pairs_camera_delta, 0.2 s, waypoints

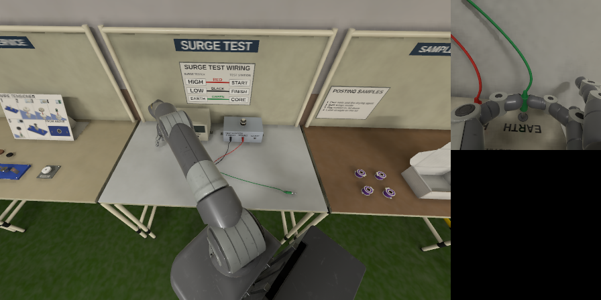R -349 -62 1166, 0 54 84, -100 -1 1, 5, tips 0 -17 157, 30 94 177, 0 11 160, -30 94 176. Base. Head -45 50. Camera 895, 0 -64 -77

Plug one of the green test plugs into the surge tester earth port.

position x=-1 y=-4 z=+3 rotation rx=+0.0 ry=-0.8 rz=-1.0 grip=-5 thumb thumb_x=+0 thumb_y=+10 thumb_z=-5 index index_x=+0 index_y=+0 index_z=+0 middle middle_x=+0 middle_y=-19 middle_z=-11 ring ring_x=+0 ring_y=+0 ring_z=+0 | base forward=+0 left=+0 turn_left=+0.0 | head pan=+0.1 tilt=+0.0
